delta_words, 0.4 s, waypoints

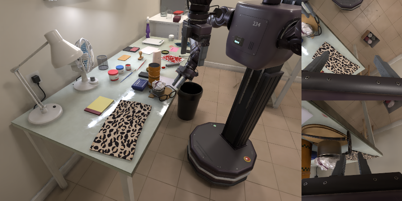R 160 547 879, -60 64 -47, 59 -4 -81, 28. L 158 253 616, 0 100 0, 37 0 -93, 110. Camera 631, 0 60 80, 100 -1 0

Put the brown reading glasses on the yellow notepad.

R down 4 away 2 tipaway 0 L left 1 down 1 near 1
